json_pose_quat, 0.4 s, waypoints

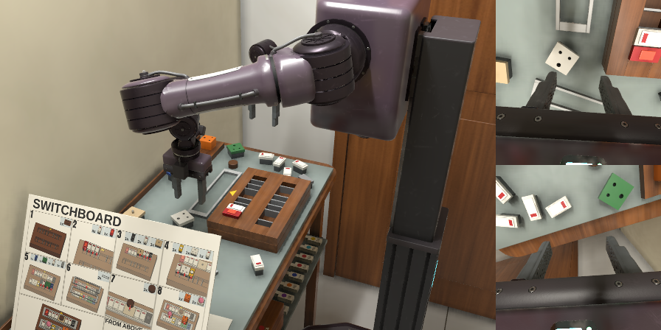R 405 -320 149, 0 0 -100, 98 -21 0, 73. L 432 96 124, 0 1 -100, -100 -1 0, 57. Base. Camera -171 1081 935, 35 -77 -53, -91 -40 -1
{"right": {"position": [0.405, -0.320, 0.149], "rotation": [0.000, 0.779, 0.627, -0.002], "gripper": 0.073}, "left": {"position": [0.432, 0.096, 0.124], "rotation": [0.002, -0.711, 0.704, 0.003], "gripper": 0.057}, "base": [0.000, 0.000, 0.000]}

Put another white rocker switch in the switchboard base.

{"right": {"position": [0.382, -0.291, 0.143], "rotation": [-0.001, 0.679, 0.735, 0.001], "gripper": 0.070}, "left": {"position": [0.433, 0.096, 0.124], "rotation": [0.002, -0.711, 0.703, 0.002]}}
